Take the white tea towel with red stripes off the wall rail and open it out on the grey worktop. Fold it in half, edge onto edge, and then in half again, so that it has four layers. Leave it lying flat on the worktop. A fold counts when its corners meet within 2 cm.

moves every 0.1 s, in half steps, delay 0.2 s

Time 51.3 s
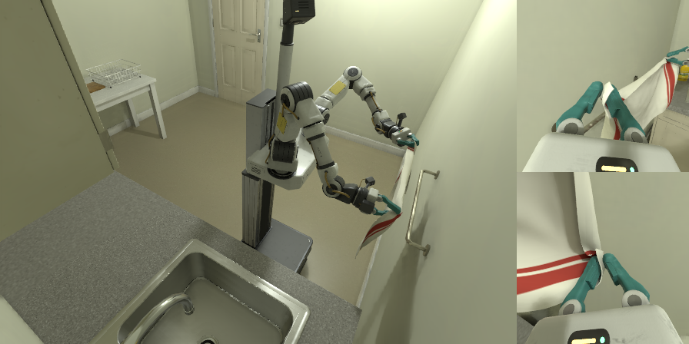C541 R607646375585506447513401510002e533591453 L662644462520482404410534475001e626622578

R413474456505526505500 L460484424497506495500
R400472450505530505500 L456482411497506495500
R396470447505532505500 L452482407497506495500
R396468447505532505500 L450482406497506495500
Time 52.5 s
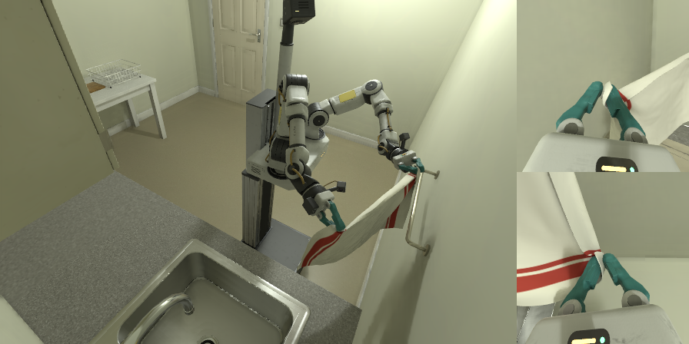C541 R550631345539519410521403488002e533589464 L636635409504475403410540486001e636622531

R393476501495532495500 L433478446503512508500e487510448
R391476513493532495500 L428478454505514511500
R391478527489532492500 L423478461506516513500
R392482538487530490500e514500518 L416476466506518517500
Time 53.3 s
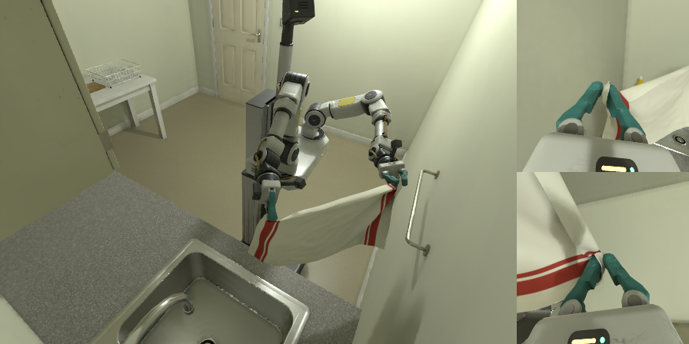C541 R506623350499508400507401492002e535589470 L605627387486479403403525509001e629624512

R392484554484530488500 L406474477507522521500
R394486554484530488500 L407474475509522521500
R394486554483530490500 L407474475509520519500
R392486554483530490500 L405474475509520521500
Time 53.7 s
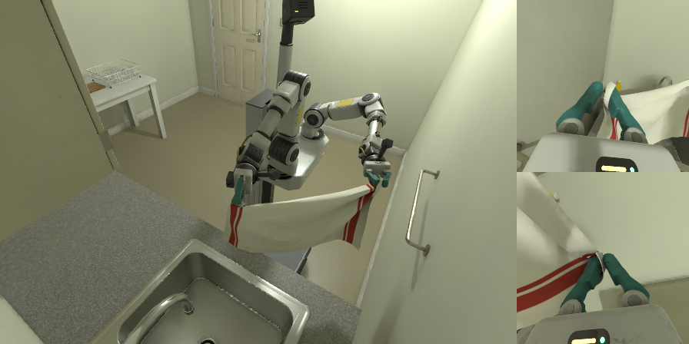C541 R484620361479498402497400503002e535589471 L586622381475482405403509524001e623625504

R392486554484530488500 L406474477509520521500
R391486556482530487500 L406476477509522521500
R391486558482532487500 L406474477507520521500e448520452
R393486558484532488500 L408474477507520521500e444526452
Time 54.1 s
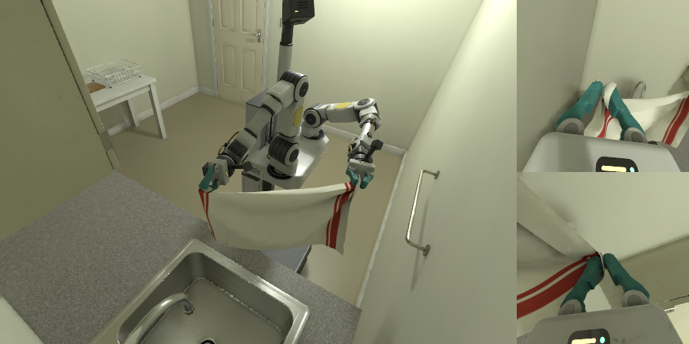C541 R462618371459490409491402515002e532589469 L567618375464484408407493537001e615627495

R399488561484530488500 L410478481508520517500
R406490568486530486500 L413484488511518512500
R417494577488528486500 L419488499509514505500
R426494585488528484500 L424492508508514499500
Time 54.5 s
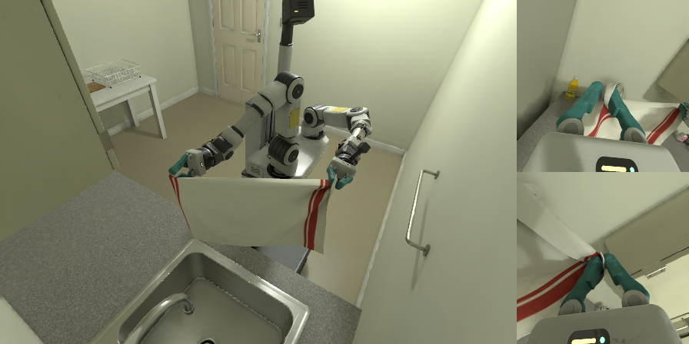C541 R440616382440485422487405529002e527589466 L548613370453484413416479549001e603632486

R435498592488526482500 L427498516509512493500
R442500599489526480500 L429504520510510487500
R451504604491524479500 L433508529511508481500
R458506611493524479500 L436514538511508475500
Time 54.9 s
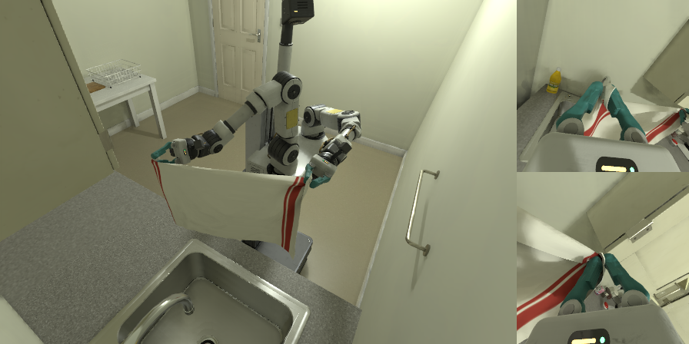C541 R426616399425487435482410539002e527589468 L532613371445491417420477556001e594630484

R462506614493524479500 L442516540510508471500
R464506616493524477500 L442516540510508471500
R467506605495520479500 L446514537510506473500e468476510
R471506591495518481500 L453512532509506477500e471482508
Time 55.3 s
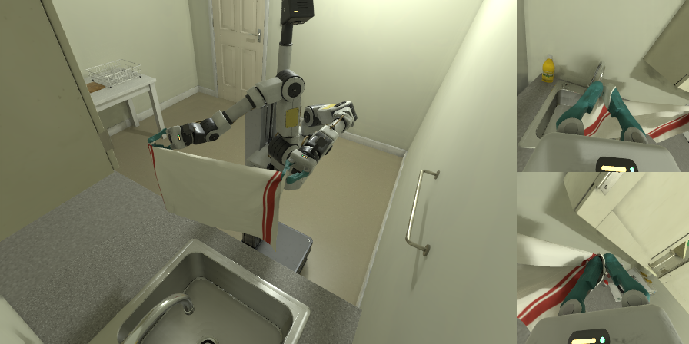C541 R417617422414496449476415547002e531589472 L518616378440506420420487559001e588621487

R475504575496516485500 L462510525507504481500e473488504
R481502562496514487500e496500512 L469510522506504485500e477492503
R487502547497510492500e494500511 L479506517504502488500e482494501
R491500535499508494500 L488504512503502492500e486496502
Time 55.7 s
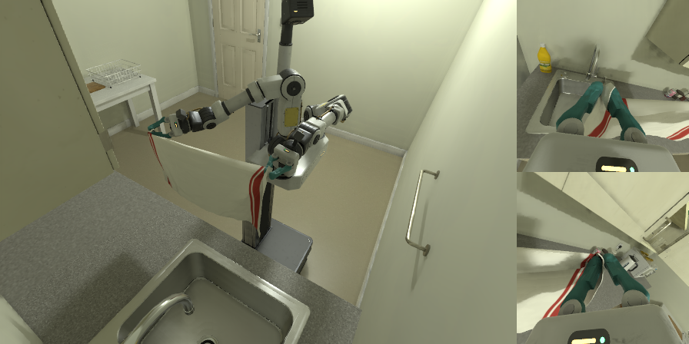C541 R411619439409506459471420553002e531589474 L508618384439520424422495562001e583618489

R495498522 Le492500499
L504500501500500498500
hold
hold
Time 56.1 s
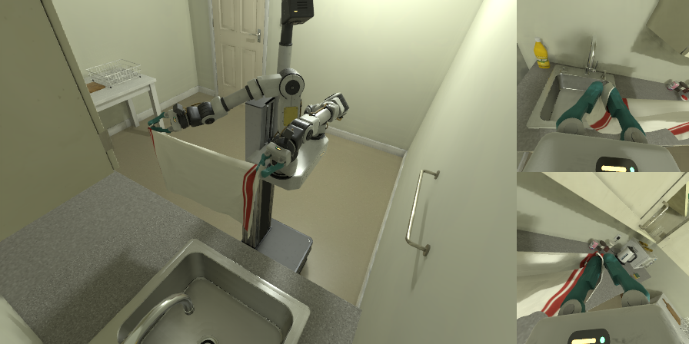C541 R409619445407509463471422555002e531589475 L504619386438524425422497563001e581617489

hold
hold
hold
hold
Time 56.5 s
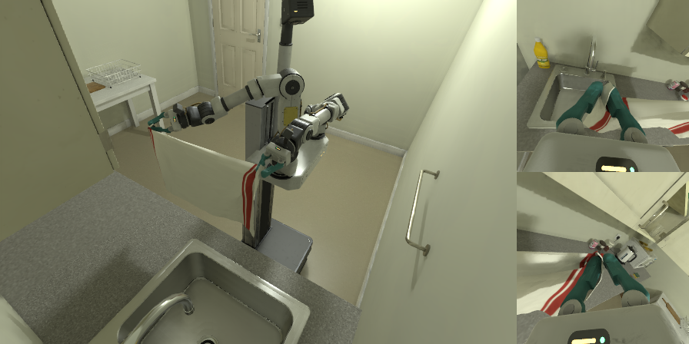C541 R409619445407509463471422555002e531589475 L504619386438524425422498563001e581617489

hold
hold
hold
hold
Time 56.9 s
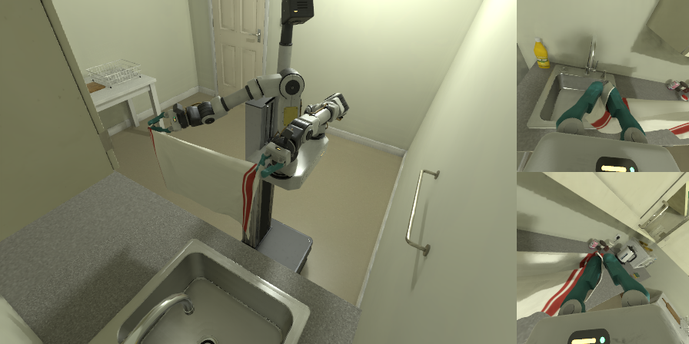C541 R409619445407509463471422555002e531589475 L504619386438524425422498563001e581617489

hold
hold
hold
hold
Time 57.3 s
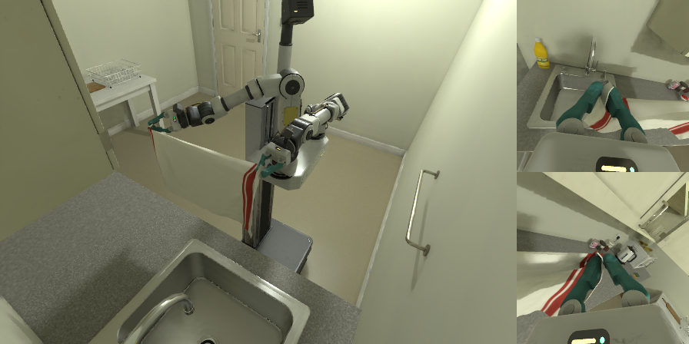C541 R409619445407509463471422555002e531589475 L504619386438524425422498563001e581617489

hold
hold
hold
hold
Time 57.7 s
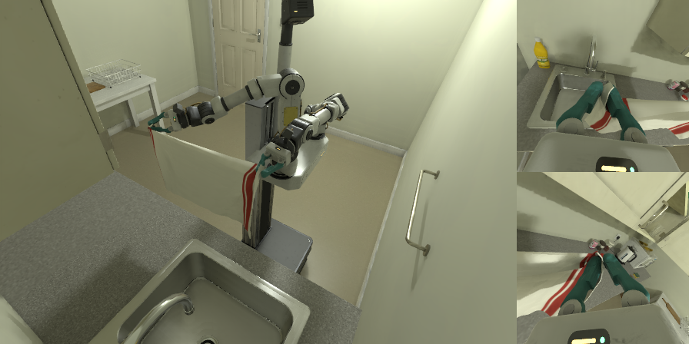C541 R409619445407509463471422555002e531589475 L504619386438524425422498563001e581617489

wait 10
R502502500 L508502499
R502512500e496514499 L508514499e500518498
R500526500e496530499 L508528499e500534498
R500540498e496542497 L508542499e500546498
R500552500e493544493 L508552499e502546498
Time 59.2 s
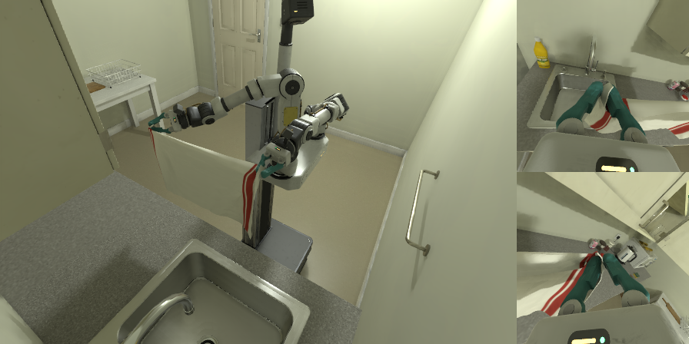C541 R409621445407509463471422555002e531592475 L504621386438524425422498563001e581620489

R502552500e495544493 L508552499e502546498
R502544500e497544495 L508546499e500546498
R502542500e496544497 L508544499e500546498
R500538500e496542497 L508540499e500546498
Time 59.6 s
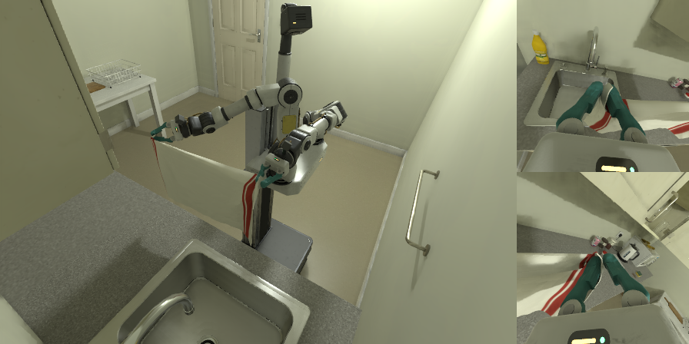C541 R409632445407509463471422555002e531601475 L504632386438524425422498563001e581629489

R500538500e496544497 L506540499e500546498
R500540500e496544497 L506542499e500546498
R500542500e496544497 L508544499e500546498
R500540500e496544497 L508540499e500544500
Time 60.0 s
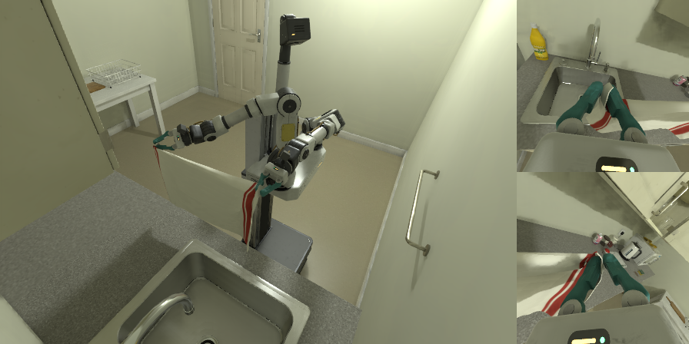C541 R409640445407509463471422555002e530610475 L504641386438524425422498563001e581638489

R502538500e498544498 L508540499e500546500
R502536500e500544498 L508538499e500546498
R502528500e502544500 L508530499e498546498
R500512500e500528500 L508514499e498530498
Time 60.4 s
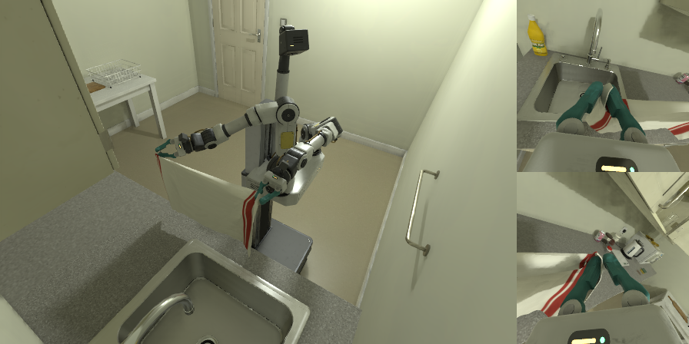C541 R409649445407509463471422555002e531619475 L504650386438524425422498563001e581647489

hold
hold
hold
hold
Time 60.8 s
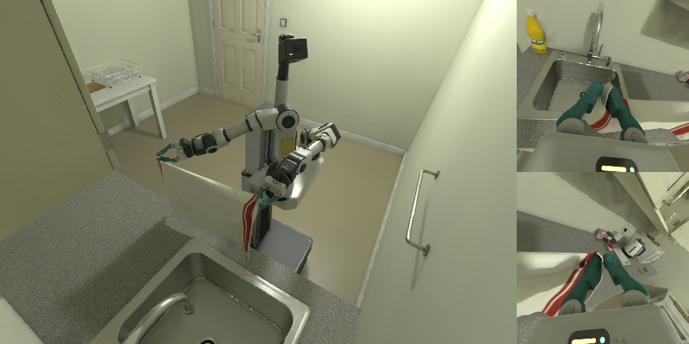C541 R409652445407509463471422555002e531622475 L504652386438524425422498563001e581650489

hold
R508514503500500498500 L509514505500502498500
R511530506500502498500 L511530510500506498500
R510546503503502496500 L509546509501510496500
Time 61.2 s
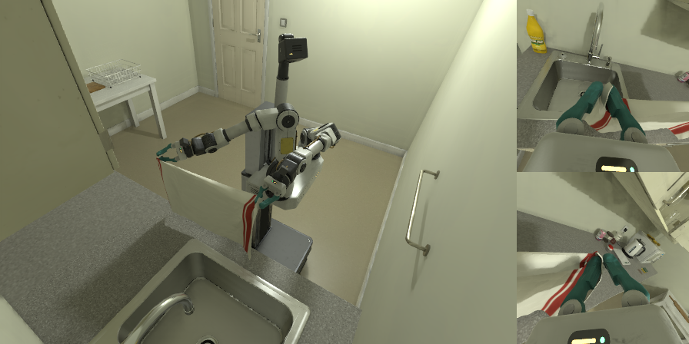C541 R409652445407509463471422555002e531622475 L504653386438524425422498563001e582650489

R505556493505504495500 L504556503503514496500
R491556475505504495500 L492556487503516496500
R479554461505504495500 L483552473502516498500
R470548451505502495500 L478548469502516498500
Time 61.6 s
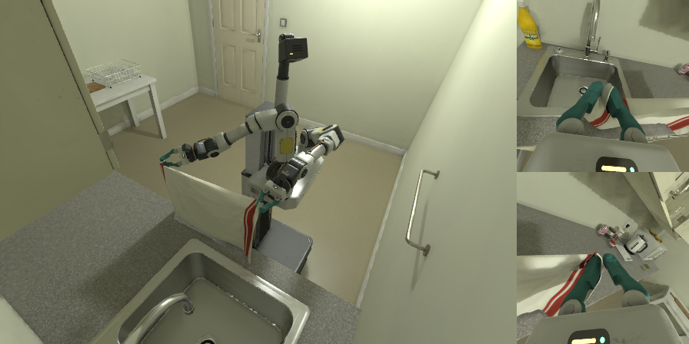C541 R411662445407513465469422554002e528622472 L504662388434527430427499569001e586657485

R467546449505502495500 L480548471503514496500
R467544447505504495500 L486548484503514496500
R467544447503504494500 L491546495502514498500
R469542449503504496500 L498544502502514498500
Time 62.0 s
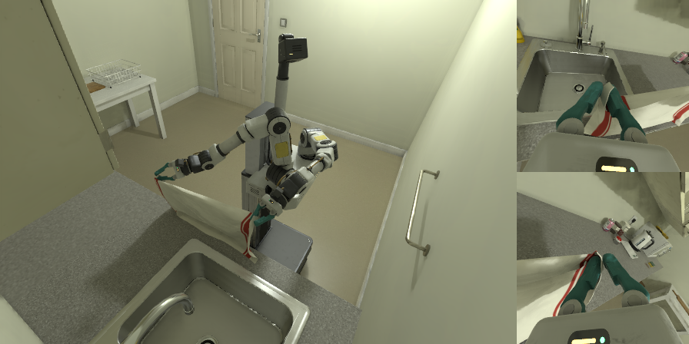C541 R404672435407518467467421552002e518624462 L499672382427530439435499576001e578671479

R467544449505502497500 L499546508503514496500
R465546449505504495500 L496546516503516496500
R466548453503504494500 L493544523503516496500
R465550459503504494500 L491546535503516496500
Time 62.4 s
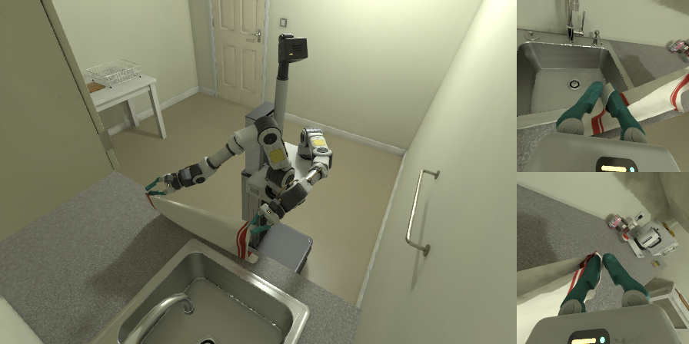C541 R397682424407522470465421551002e509628451 L497682382422533447443499582001e577677477

R463554463505504495500 L488546543503516496500
R463554463505504495500 L487546547503516496500
R463556463505504495500 L486546546503516496500
R463556463503504494500 L486546546503516496500
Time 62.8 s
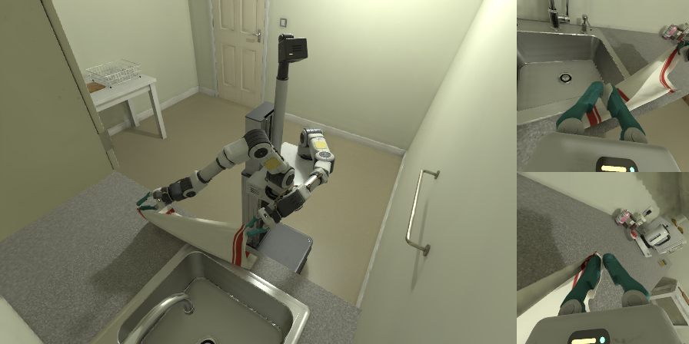C541 R389693415407527473463421549002e500636440 L494691389417535456453499588001e581681477

R463556463503504494500 L487546547503516496500e512512498
R467552463505504497500 L489550547503516494500e512512500
R472550466505504495500 L491554547505518495500
R478546467505506495500 L495558548505520495500
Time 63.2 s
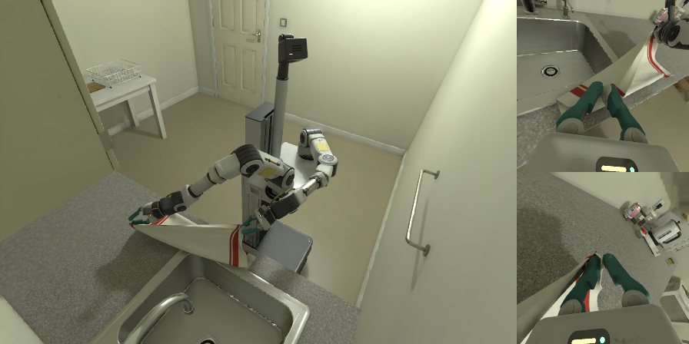C541 R382705406408532476460422548002e493647432 L489701398414538466462498593001e585684477

R482544469505506495500 L497560548505522495500
R489544466507506495500 L495562548503522494500
R490544468507506493500 L493564548503522494500
R492534473505504495500 L497552540503518494500
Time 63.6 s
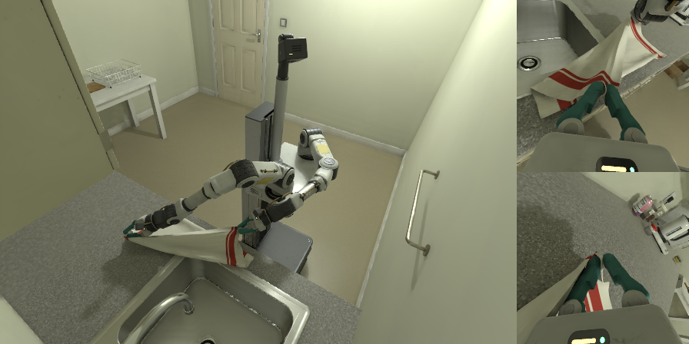C541 R378715399409537480458422546002e491658424 L486713408411541479475496597002e586691477

R495524481503504496500 L498538532503514496500
R499510492 L501520518
L505506509502502498500
R500496502 L506500503
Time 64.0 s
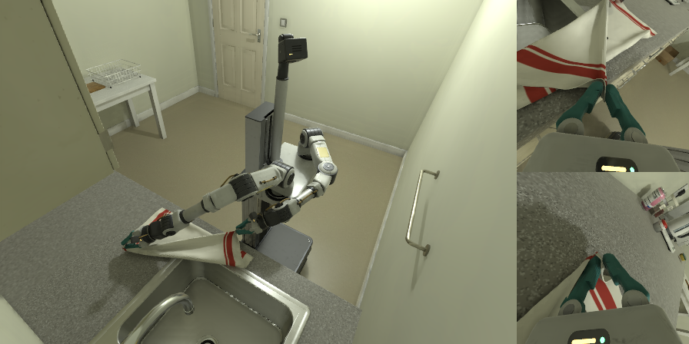C541 R376723394410541483456422545002e491666419 L484723415411544489486496599002e586696477

hold
hold
hold
hold
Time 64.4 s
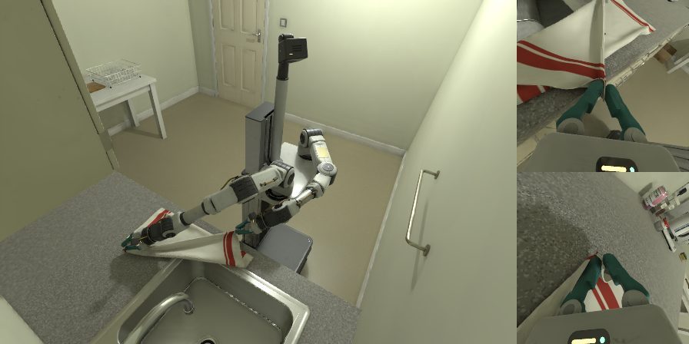C541 R376723394410541483456422545002e491666419 L484724415411544490486495599002e585696477

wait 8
R489496509496500499500 L497500506500502500500
R478496513494500499500 L487502508
R470498516492500499500 L478504511500504500500
R472498516492502499500 L479502509
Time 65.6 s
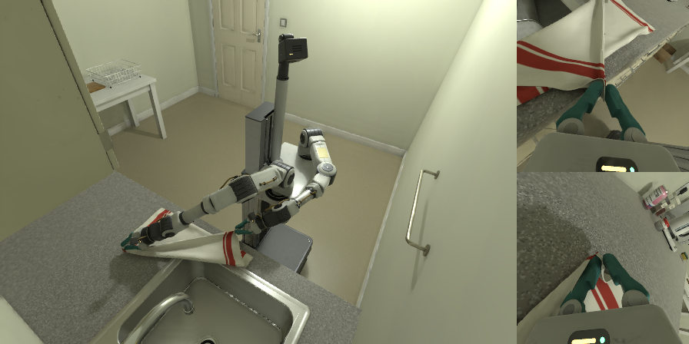C541 R374723394410541483456423546002e489666421 L482724416411544491487495599002e584696477

R482496512 L489500507
hold
R500494502498500502500
hold
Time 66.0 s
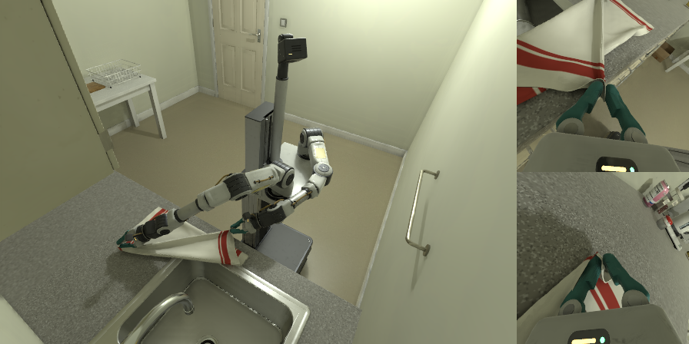C541 R371724396411541482455425549002e486667424 L478725417411544492489495599002e581696477

hold
R499494504
L502498502
hold
hold
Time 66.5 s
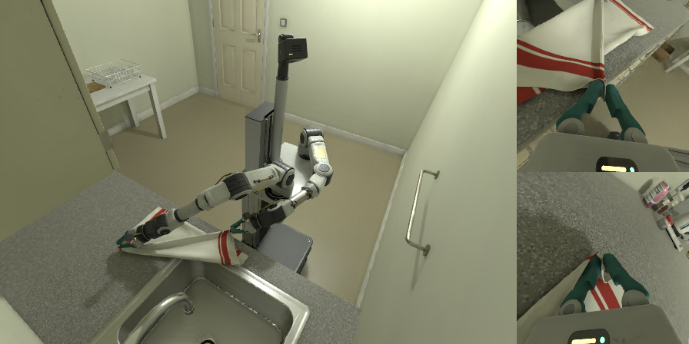C541 R371724396411541481455426550002e485667424 L478725417411544492489495599002e581697477

hold
L508498499500500500534
hold
L506496501
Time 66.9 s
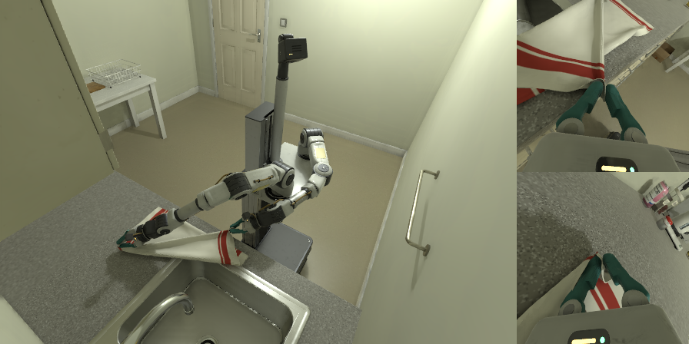C541 R371724396411541481455426550002e485667424 L478725417411544492489495599002e580697477

hold
hold
hold
hold
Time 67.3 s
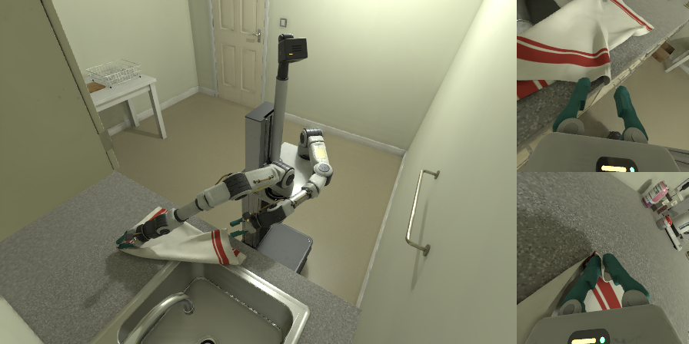C541 R370723396411541481456425550002e485667424 L478725417411544492489495599036e581696477

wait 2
R490498497498500498500 L510496501
R475500490497500495500 L520494501
R464500485495500495500 L526492502
R462500483495500495500 L524492503
R473498488497500495500 L518492502
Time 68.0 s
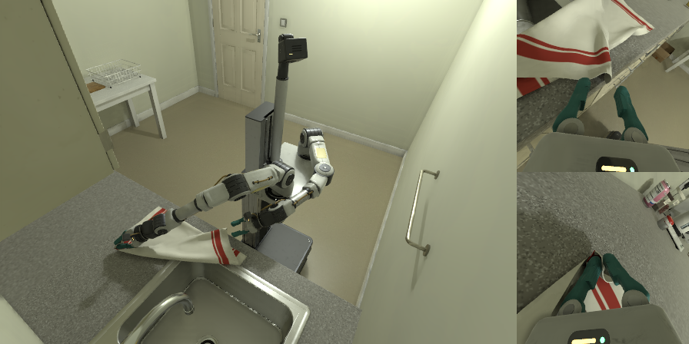C541 R367724395411542481454427551002e482672425 L481724417411544492489495599036e584696477

hold
R502496500
hold
hold
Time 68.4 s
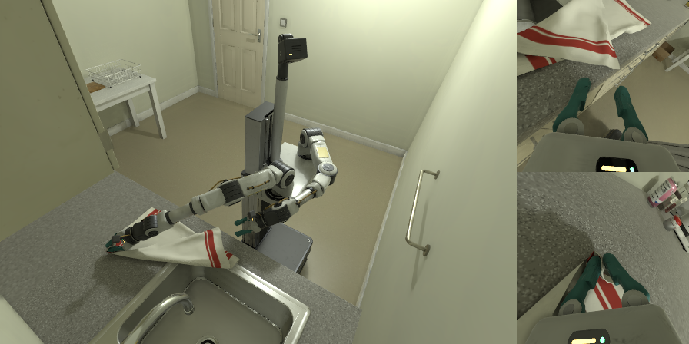C541 R362724393413544480452429552002e479678427 L483723417411544492489495599036e586696477

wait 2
R506496503 L504500501
R508496503 L506500501
R508496503
hold
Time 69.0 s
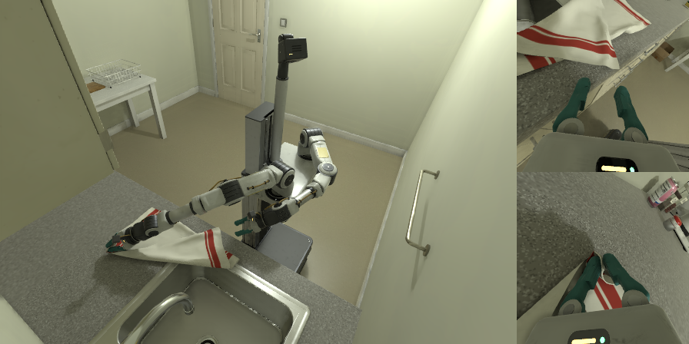C541 R362724393413544480452429552002e479677426 L483724417411544492489495599036e586696477

hold
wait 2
R504498503500500500520 L512488500
R502496502 L522480499
R494496501 L533470496
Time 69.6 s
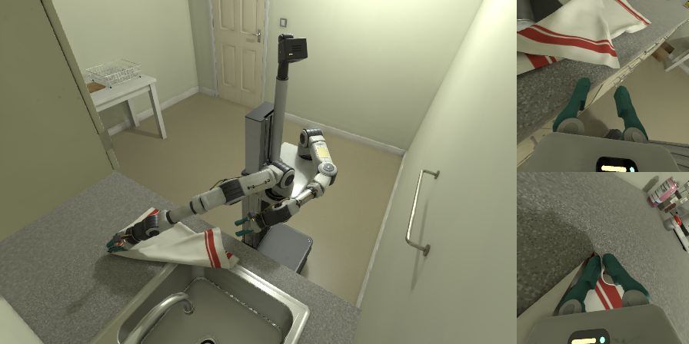C541 R362724393413544480452429552002e480677426 L484723417411544492489495599036e586696477

R484496498 L539466497
R479496493 L541462496
R483494494498500502500 L539462495
R495478495492502503500 L539460493498500502500
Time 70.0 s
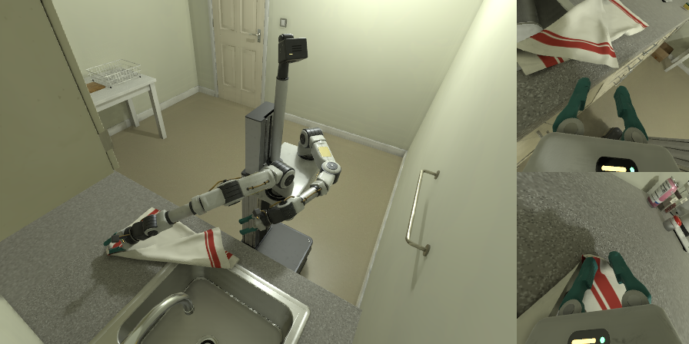C541 R360724392413545480452429552022e477683428 L490718416411544492489495599036e592693478

R504456501483504504500 L538458491
R514430504475508507500 L536458491499500504500
R521424511469510506500 L534456489499500504500
R538436519468512500500 L532456488499498504500
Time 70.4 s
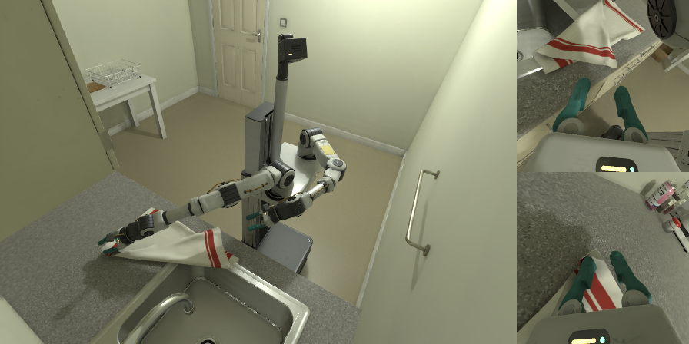C541 R358718391411541479455433559022e478679428 L497710414410543491488496599036e596690479

R556456530469514494500 L530456486499498504500
R574474534469514488500 L530456488499498506500
R580482535472514486500 L530456488
R580484537472516486500 L532454488497498504500
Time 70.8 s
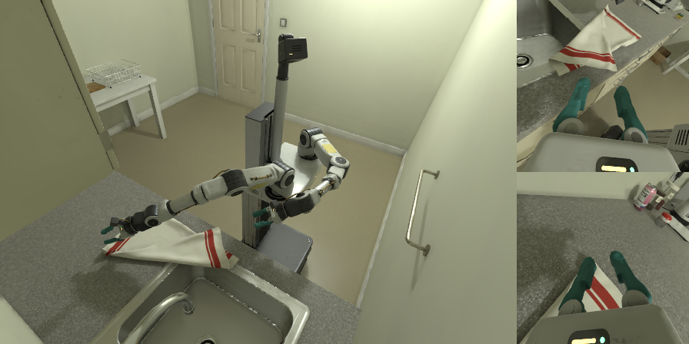C541 R367707395410537478460448576022e485658430 L503701411409541490487496599036e599687479

R579486539472516484500 L530454486497498504500
R579488539470514484500 L530456486499498506500
R579486539470514484500 L530456488499498506500
R577486539472516486500 L532456488
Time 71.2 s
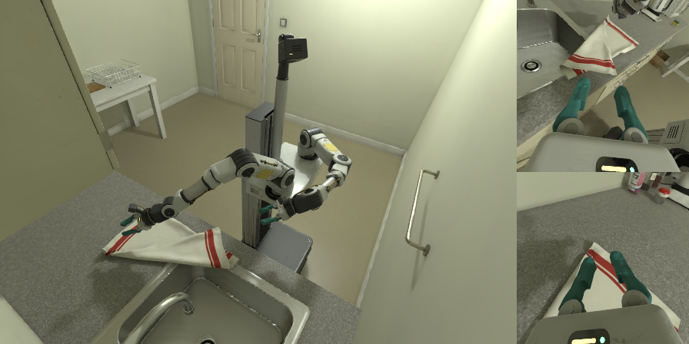C541 R383704402411542479464469588022e494642438 L510692408408538489486496599036e600685480

R573486538474514486500 L530456488499498504500
R560490531478512487500 L524464489499498504500
R545492524483510490500 L517474494
R524496515491506495500 L508486497
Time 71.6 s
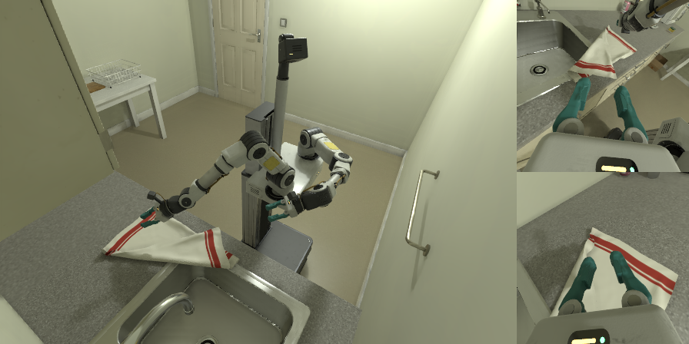C541 R398701409413545479471490595022e503632447 L516683406407535488485496599036e600682480

R509498507496502497500 L504494501
hold
hold
hold
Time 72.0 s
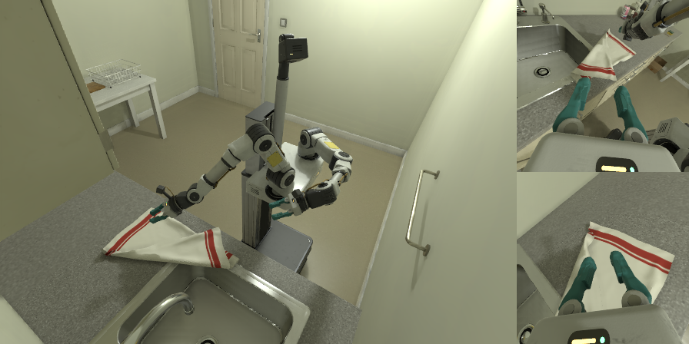C541 R403700411414547479474497597022e506630449 L517681405407535487485496599036e600681480

hold
hold
R500498502
R498498502
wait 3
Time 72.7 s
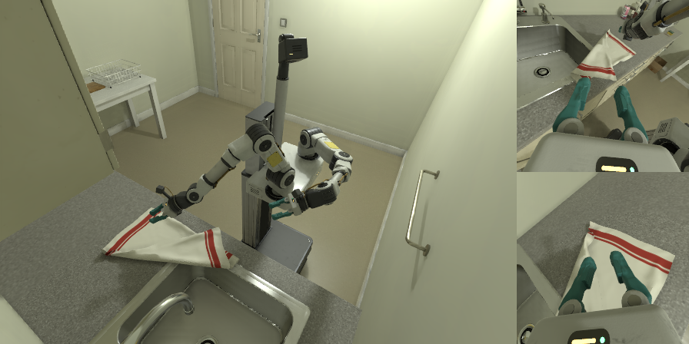C541 R402700412414547479474497597022e505630449 L517681405407535487485496599036e600682480

R489516505501502492540
R477536507502504484540
R462558509503504476540
R454568512502506472540
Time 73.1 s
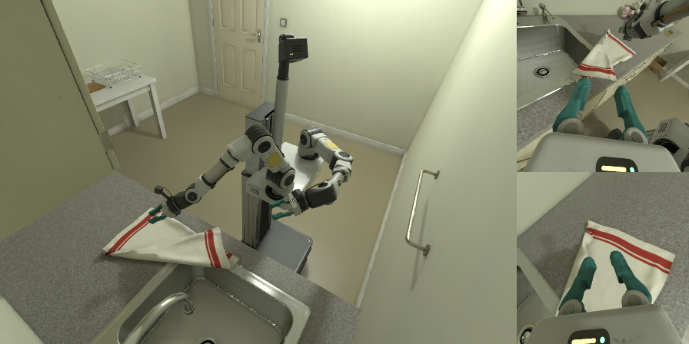C541 R400704412417552480476497597022e503632446 L517681405407535487485496599036e600682480

R454574512502506472540
R460574509504504474539
R477564507502502482500
R493548505
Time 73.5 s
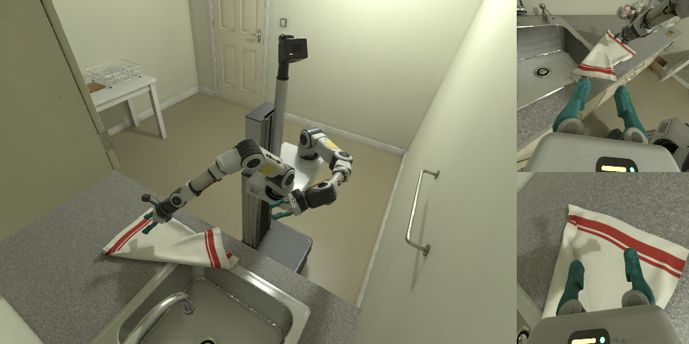C541 R390719414428567484479500598062e494643436 L517681405407535487485496599036e600681480

R501526504
hold
hold
hold
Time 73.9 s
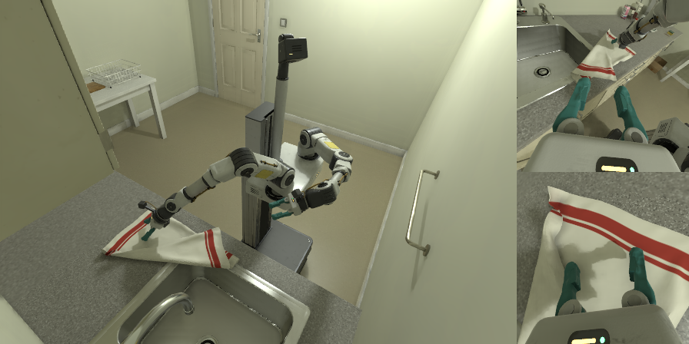C541 R389726414430570485479500598072e491647435 L517681405407535487485496599036e600682480

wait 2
R502500502
R502506502
R502510502
R502510502
